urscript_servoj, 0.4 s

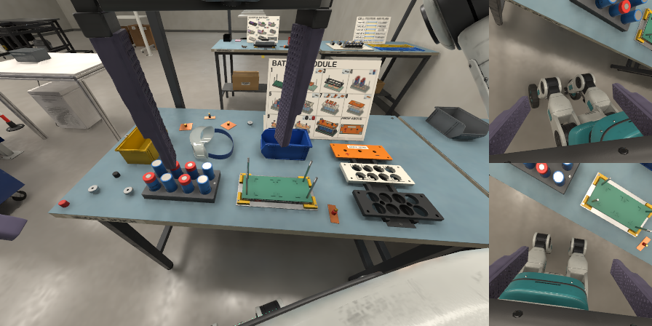R joints 120 19 -68 100 -54 112 -86, 301 -49 306, 0 0 -100, 0 -100 0, 128. L joints 60 85 -24 122 -53 103 -124, 298 289 207, 1 -43 -90, 13 -90 42, 128. Torso joints 308. Base. Camera 148 -23 429, 68 -20 -71, -28 -96 0
servoj([2.0973, 0.3247, -1.1906, 1.7427, -0.9364, 1.9609, -1.4938]) # right
rq_move(0) # right
servoj([1.0407, 1.4779, -0.4196, 2.1236, -0.9203, 1.8030, -2.1717]) # left
rq_move(0) # left
set_torso([0.308])
set_base([0.000, 0.000, 0.0000])

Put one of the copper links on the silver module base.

servoj([2.1039, 0.3256, -1.1940, 1.7374, -0.9313, 1.9602, -1.4981]) # right
servoj([1.4250, 1.2563, -0.7968, 2.1391, -0.9932, 1.8612, -2.1405]) # left
set_torso([0.306])
set_base([0.000, 0.000, 0.0001])
